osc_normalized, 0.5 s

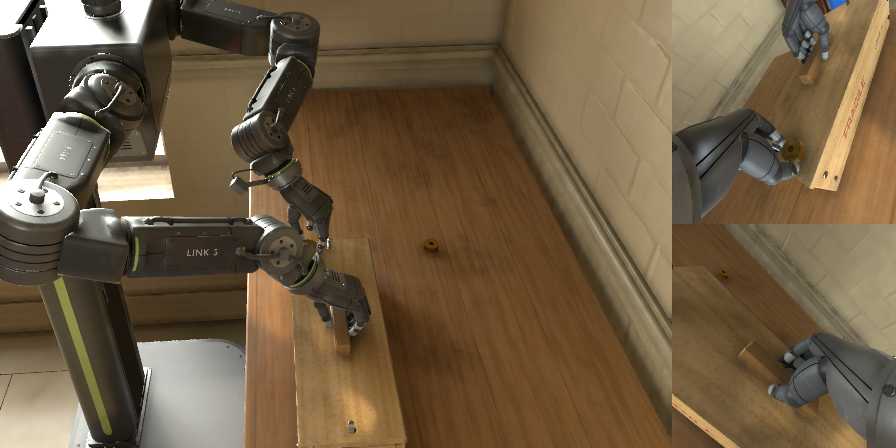R 410 -412 109, 0 2 -100, 100 9 0, 17, tips 13 24 104, 19 53 105, 3 53 105, -11 52 103, -23 52 91. L 373 -227 108, 0 0 -100, -85 52 0, 11, tips 13 -24 104, 13 -56 105, 6 -37 54, -8 -35 48, -19 -35 44. Base. Camera 349 -1167 893, 6 78 -62, 100 -7 0

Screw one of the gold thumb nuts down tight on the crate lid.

[0.000, 0.000, 0.000, 0.000, 0.000, 0.000, 0.96, -0.006, -0.007, 0.000, -0.004, 0.006, -0.004, 0.000, 0.000, 0.000, 0.000, 0.000, 0.000, 0.000, 0.000, 0.000, 0.000, 0.000, 0.000, 0.000, 0.000, 0.000, 0.70, -0.002, 0.047, 0.010, -0.005, -0.050, 0.011, 0.000, 0.002, -0.004, 0.000, 0.000, -0.004, 0.000, 0.000, 0.000, 0.000, 0.000, 0.000]
